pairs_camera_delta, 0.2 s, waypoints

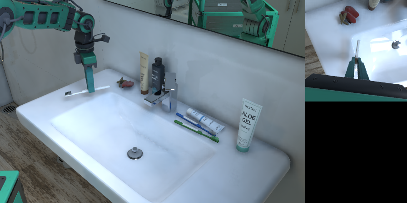R -250 -54 1225, 0 84 55, 39 50 -77, 11. Camera 1550, 0 -84 -55

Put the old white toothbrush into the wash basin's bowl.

position x=+13 y=+17 z=-28 rotation rx=+0.0 ry=+8.3 rz=+5.5 grip=-11
